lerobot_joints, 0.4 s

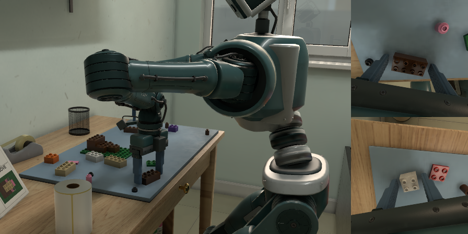R joints 86 49 -98 67 -88 78 -89, 555 -372 31, 0 0 -100, -95 -31 0, 48. L joints 98 53 -119 140 -104 72 -108, 279 184 30, 0 0 -100, -27 -96 0, 82. Torso joints 303. Base. Camera -134 1160 449, 32 -92 -23, -94 -34 4
{"right_j1.pos": 85.6, "right_j2.pos": 48.5, "right_j3.pos": -98.1, "right_j4.pos": 67.3, "right_j5.pos": -88.3, "right_j6.pos": 78.3, "right_j7.pos": -89.5, "right_grip.pos": 43, "left_j1.pos": 98.3, "left_j2.pos": 53.0, "left_j3.pos": -119.4, "left_j4.pos": 139.7, "left_j5.pos": -104.2, "left_j6.pos": 71.8, "left_j7.pos": -107.7, "left_grip.pos": 75, "t1.pos": 303.0, "forward.pos": 0.0, "left.pos": 0.0, "turn_left.pos": 0.0}

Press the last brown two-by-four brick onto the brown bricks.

{"right_j1.pos": 85.7, "right_j2.pos": 48.5, "right_j3.pos": -98.0, "right_j4.pos": 67.5, "right_j5.pos": -88.4, "right_j6.pos": 78.2, "right_j7.pos": -89.4, "right_grip.pos": 43, "left_j1.pos": 98.3, "left_j2.pos": 53.0, "left_j3.pos": -119.4, "left_j4.pos": 139.7, "left_j5.pos": -104.2, "left_j6.pos": 71.8, "left_j7.pos": -107.7, "left_grip.pos": 38, "t1.pos": 302.9, "forward.pos": -0.1, "left.pos": 0.0, "turn_left.pos": 0.0}
